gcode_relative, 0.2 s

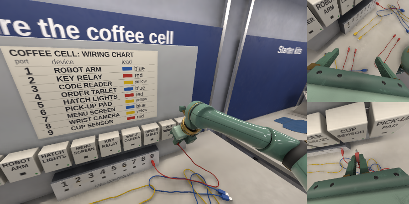R 520 -308 192, 48 1 -87, 3 -100 0, 11. L 425 316 215, 29 -57 -77, -89 -45 0, 110. Base. Head -24 20. Camera 174 -37 540, 86 -38 -34, -40 -92 0

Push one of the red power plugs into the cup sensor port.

T1 G91 G1 X11.1 Y4.1 Z3.1 A-0.1 B0.0 C-1.6 S0.0
